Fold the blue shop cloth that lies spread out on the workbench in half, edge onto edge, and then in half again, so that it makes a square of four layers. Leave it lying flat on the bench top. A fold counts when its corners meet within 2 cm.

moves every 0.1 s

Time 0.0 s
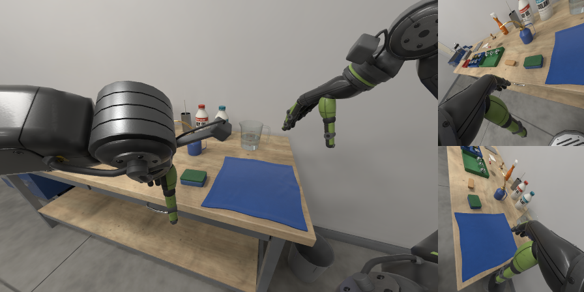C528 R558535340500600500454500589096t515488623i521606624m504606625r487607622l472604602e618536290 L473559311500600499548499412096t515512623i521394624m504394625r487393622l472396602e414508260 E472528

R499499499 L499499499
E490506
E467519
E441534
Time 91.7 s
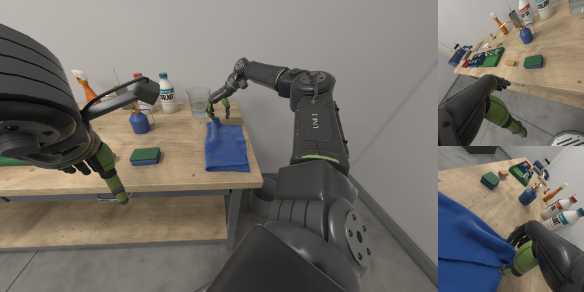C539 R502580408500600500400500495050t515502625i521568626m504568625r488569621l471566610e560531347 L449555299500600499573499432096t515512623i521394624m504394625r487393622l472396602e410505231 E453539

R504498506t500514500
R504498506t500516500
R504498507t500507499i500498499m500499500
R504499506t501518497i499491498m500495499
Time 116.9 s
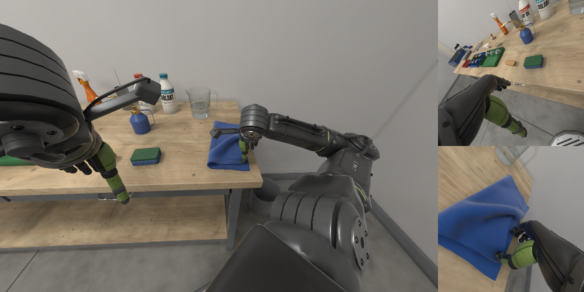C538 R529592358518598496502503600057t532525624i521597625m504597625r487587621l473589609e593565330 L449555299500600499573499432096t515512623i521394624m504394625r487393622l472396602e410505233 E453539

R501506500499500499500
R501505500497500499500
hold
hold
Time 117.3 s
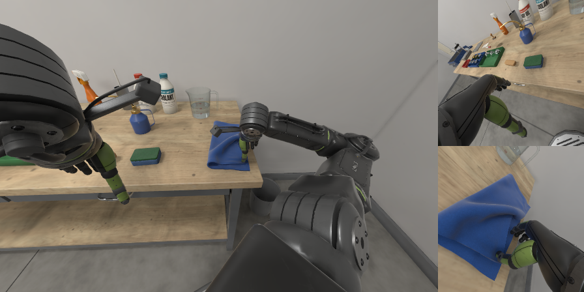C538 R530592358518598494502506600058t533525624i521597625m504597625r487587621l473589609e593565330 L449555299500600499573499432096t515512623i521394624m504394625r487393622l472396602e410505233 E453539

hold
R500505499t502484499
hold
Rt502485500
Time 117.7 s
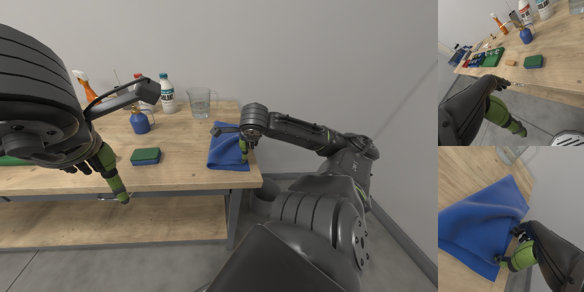C538 R530592358518598495502505600066t534516623i521596625m504597625r487587621l473589609e593565330 L449555299500600499573499432096t515512623i521394624m504394625r487393622l472396602e410505232 E453539

hold
hold
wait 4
Rt502480500
Rt503477500
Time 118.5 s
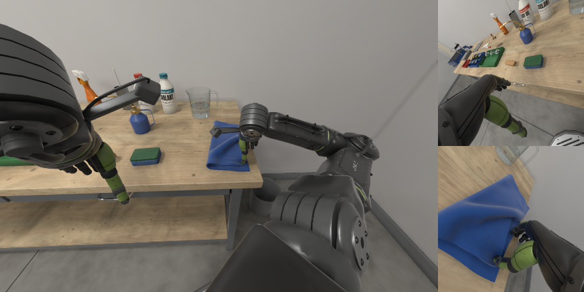C538 R530592358518598495502505600069t534513624i521596625m504597625r487587621l473589609e593565330 L449555299500600499573499432096t515512623i521394624m504394625r487393622l472396602e410505232 E453539

Rt503477499
Rt501477496
hold
Rt500490497
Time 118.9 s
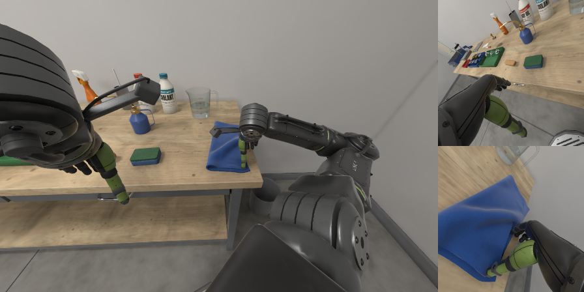C538 R530592358518598495502505600094t536488622i521597625m504597625r487587621l473589609e593565330 L449555299500600499573499432096t515512623i521394624m504394625r487393622l472396602e410505232 E453539

hold
hold
hold
R501492499498501499500t479515503i500487500m500488500r500488500l500490500
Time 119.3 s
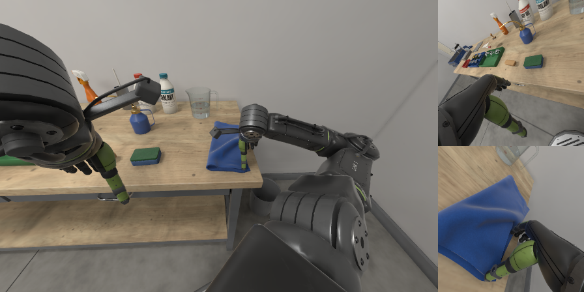C538 R530592358518598495502504600096t536485621i521597625m504597625r487587621l473588609e593565330 L449555299500600499573499432096t515512623i521394624m504394625r487393622l472396602e410505232 E453539

R501480499e498484505
R495474510499500501500t483516502i500488500m500488500r500494500l500491499e497477507
R488474525500500503500t495514500i500488500m500488500r500497500l500498499
R485479537501501504500t499514500i500495500m500489500l500499500
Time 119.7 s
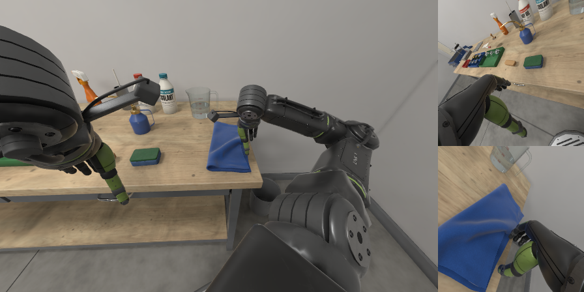C539 R527583365516599494503505600059t515505624i521579625m504580625r487577621l473577609e590558333 L449556299500600499573499432096t515512623i521394624m504394625r487393622l472396602e409505232 E453539

R484487541502501504500t500512500i500495500m500495500
R483492543502501504500i501500500
R484495544502501504500t501517498i500488499m500495499
R484496543502500505500t500505500i500497500m500497500
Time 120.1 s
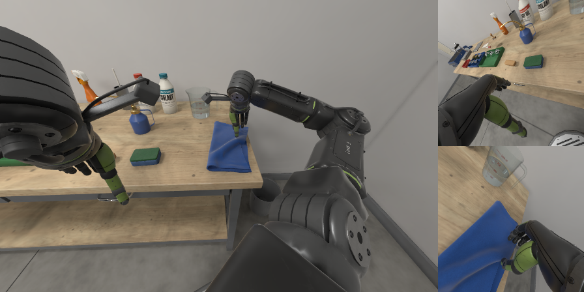C539 R520580384511599495504504600037t516521624i521572625m504574625r487575621l473577609e585550338 L449556299500600499573499432096t515512623i521394624m504394625r487393622l472396602e409505232 E453539

R484497543503500505500t500504500i500498500
R485499544503501505500t499497501i500504501
R486501544502501505500i500502500
R487502544502501504500
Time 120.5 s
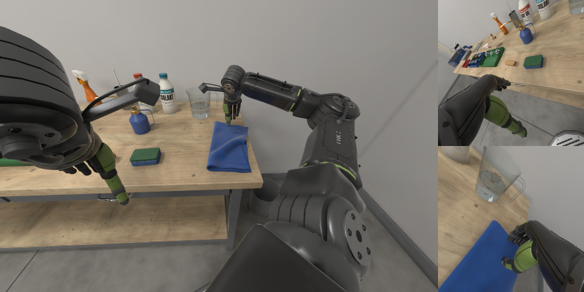C539 R513580404504600497504503600039t515520624i521574625m504574625r487575621l473577609e577544342 L449556299500600499573499432096t515512623i521394624m504394625r487393622l472396602e409505232 E453539

R488504544503501504500
R491503533503501504500e484488506
R497501514
hold
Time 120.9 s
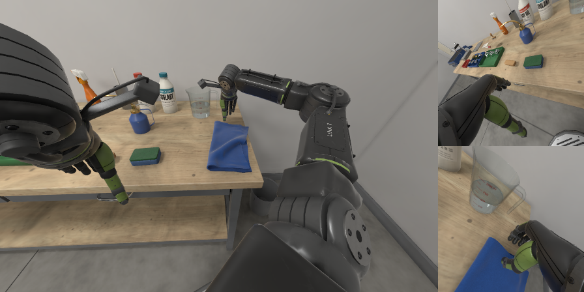C539 R510581415500600499505501600040t515519624i521574625m504574625r487575621l473577609e571538345 L449555299500600499573499432096t515512623i521394624m504394625r487393622l472396602e410505231 E453539

hold
hold
hold
hold
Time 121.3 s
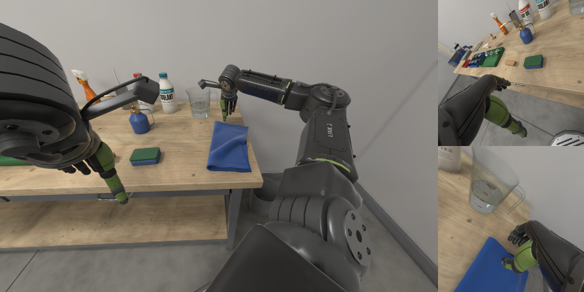C539 R510581415500600500505500600040t515519624i521574625m504574625r487575621l473577609e571538345 L449555299500600499573499432096t515512623i521394624m504394625r487393622l472396602e410505231 E453539

hold
hold
R501499498500482500500t500505500i500496500m500495500r500495500l500496500
R500498498500463500500
R501498499501457501500t500505500i500496500m500495500r500495500l500496500
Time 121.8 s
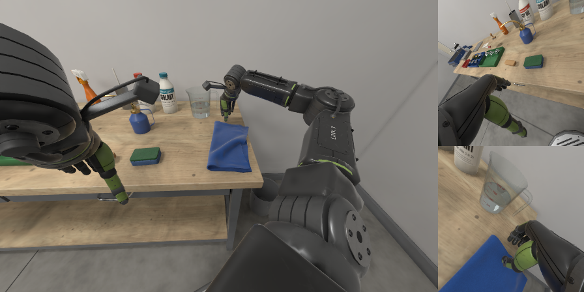C539 R511582415501600499479501598033t515523624i521572625m504570625r487572621l473574609e575541344 L449555299500600499573499432096t515512623i521394624m504394625r487393622l472396602e410505231 E453539

R500497499501456501500t500503500i500496500m500497500r500496500l500496500
R499497499501456501500t500508498i500496499m500498499
R499497499501457501500t500501500i500498500m500499500
R500498499501457500500t501509498i500496499m500497499l500499500
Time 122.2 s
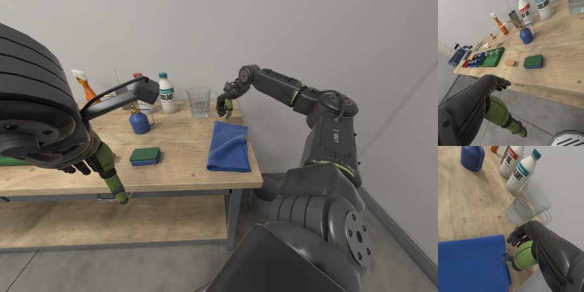C539 R510582415500600499429501570024t515528624i521567625m504567625r487568621l473571609e576543343 L449555299500600499573499432096t515512623i521394624m504394625r487393622l472396602e409505231 E453539

R500498499501456500500t500497501i500500501m500500501e476487511
R500498500501456501500t500505499i500498500m500499500
R501499500502459501500t499495501i500502501m500501501
R511509501507474500500i500501500e487500505
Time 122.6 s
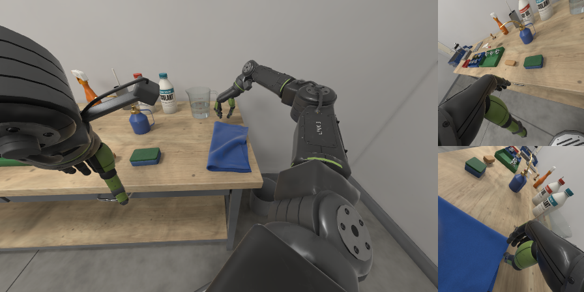C539 R511582415501600500400501506021t515531623i521566625m504566625r487568621l473570609e563539349 L449556299500600499573499432096t515512623i521394624m504394625r487393622l472396602e409505231 E453539

R520516502511491500500e517505494
R518512501508499500500
hold
hold
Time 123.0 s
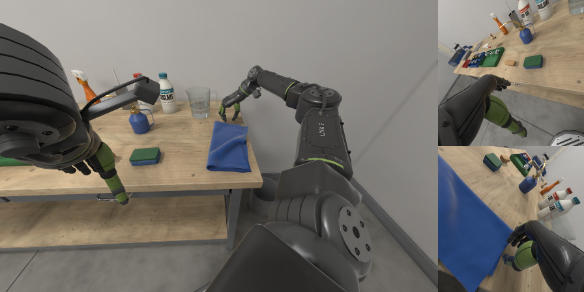C539 R517587417500599511400500498026t515527624i521567625m504567626r487568621l473570609e567540347 L449555299500600499573499432096t515512623i521394624m504394625r487393622l472396602e409505231 E453539

hold
hold
hold
R501498498
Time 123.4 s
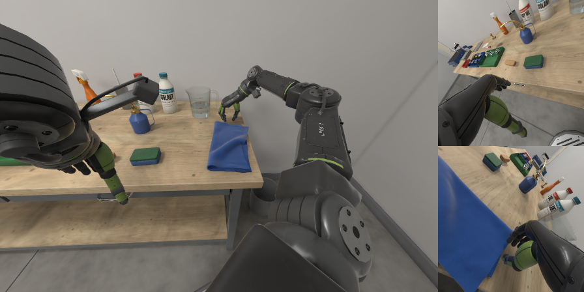C539 R517587417500599511400501498026t515527624i521567625m504567626r487568621l473570609e568540347 L449555299500600499573499432096t515512623i521394624m504394625r487393622l472396602e410505231 E453539

R501498497
hold
R500498498
hold
hold
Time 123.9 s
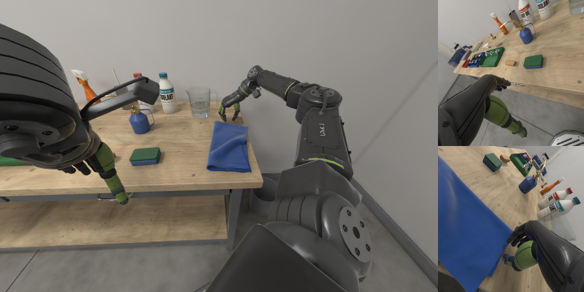C539 R517587417500599511400501498026t515527624i521567625m504567626r487568621l473570609e568540347 L449555299500600499573499432096t515512623i521394624m504394625r487393622l472396602e409505231 E453539

Rt498483500
Rt497477500
hold
hold
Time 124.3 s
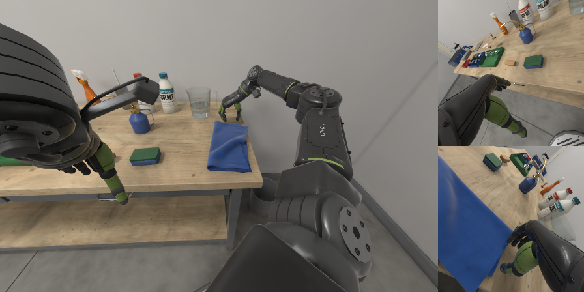C539 R517587417500599511400501498047t512505624i521567625m504567626r487568621l473570609e568540347 L449555299500600499573499432096t515512623i521394624m504394625r487393622l472396602e409505231 E453539

hold
hold
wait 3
R507505497497500503500
R513512496495500506500
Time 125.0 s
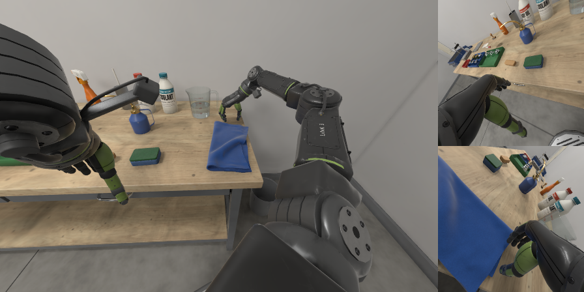C539 R518588416499600509400499498048t511504624i521567625m504567626r487568621l473570609e569541347 L449555299500600499573499432096t515512623i521394624m504394625r487393622l472396602e410505231 E453539

R510515497496500505500
R503514499
R500508499e497499502
R499502498
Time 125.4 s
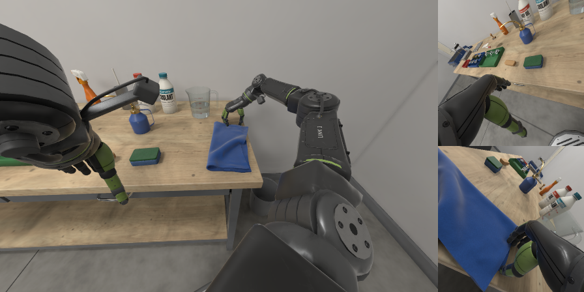C539 R520593416494600505400494498049t512503624i521567625m504567626r487568621l473570609e569543347 L449555299500600499573499432096t515512623i521394624m504394625r487393622l472396602e409505231 E453539

hold
hold
Ri500508501m500509500
Ri500516501m500512500
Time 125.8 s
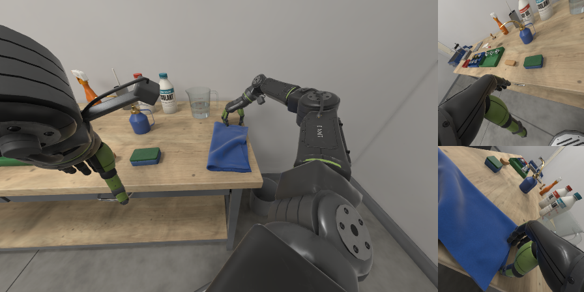C539 R520594416494600505400494498052t511503624i521570625m504570625r487568621l473570609e569542347 L449555299500600499573499432096t515512623i521394624m504394625r487393622l472396602e409505232 E453539

Rm500513500
Ri500514500m500514500
hold
hold
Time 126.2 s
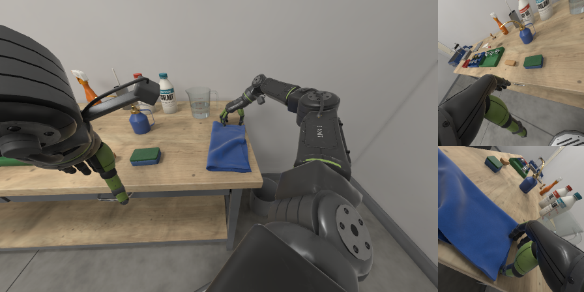C539 R520594416494600505400495498066t511503624i521584626m504585625r487568621l473570609e569542347 L449555299500600499573499432096t515512623i521394624m504394625r487393622l472396602e409505232 E453539

hold
Ri500502500
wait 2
Ri500506501m500516500
Ri500505501m500518500
Ri500505500m500516499
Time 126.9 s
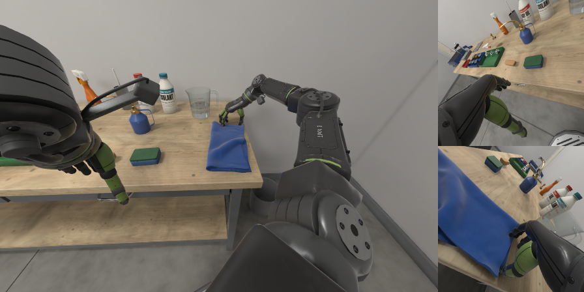C539 R520594416495600505400495498075t511503624i521588627m504598626r487568621l473570609e569542347 L449555299500600499573499432096t515512623i521394624m504394625r487393622l472396602e409505232 E453539

Ri500506500m500508500
hold
Ri500506500m500502500
Ri500506499
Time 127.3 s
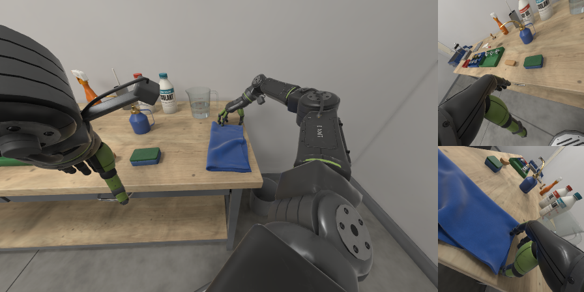C539 R520594416495600505400495498082t511503624i521594627m504606626r487568621l473570609e569542347 L449555299500600499573499432096t515512623i521394624m504394625r487393622l472396602e409505232 E453539

Ri500507499
Ri500506499
Ri500505499
Ri500505499
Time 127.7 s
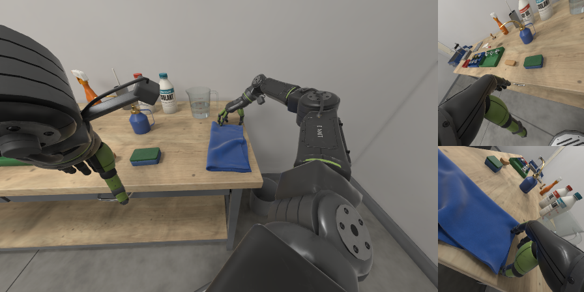C539 R520594416495600505400495498086t511503624i521601625m504607625r487568621l473570609e569542347 L449555299500600499573499432096t515512623i521394624m504394625r487393622l472396602e409505232 E453539

Ri500505499
R500498498t504491500i500497500m500493500r500522502l499516500
R500481499497500497500t505489500r501531500l498528496
R500465499495503494500t505488499i500497500
